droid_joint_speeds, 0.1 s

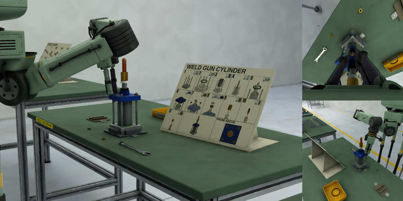R joints 45 113 -74 117 -70 97 -59, 624 108 170, 11 -11 -99, 71 71 0, 13. Torso joints 569. Base. Camera -193 -1353 408, 56 81 -17, 82 -57 0

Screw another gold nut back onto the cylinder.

[-0.02, 0.20, -0.14, -0.06, 0.10, -0.14, 1.74, 0.81, -0.001, 0.000, 0.000, 0.00]
